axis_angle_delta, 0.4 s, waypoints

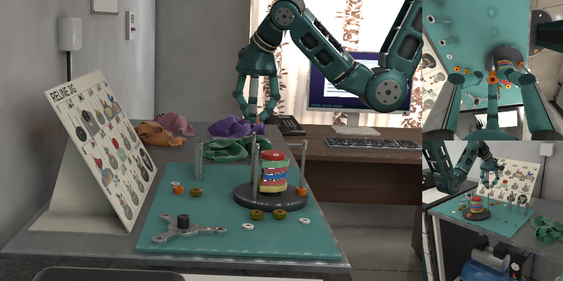R 460 -45 189, 0 0 -100, -77 64 0, 18, tips 0 -17 151, 14 8 151, -15 9 151. Base. Camera 536 1129 400, 2 -97 -23, -100 -3 3

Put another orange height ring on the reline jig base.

position: -0.1 0.1 -7.6; gripper: 0.3; thumb: 0.0 0.8 -0.4; index: -1.1 -0.7 -0.6; middle: 1.3 -0.8 -0.7
base: 0.0 0.0 0.0
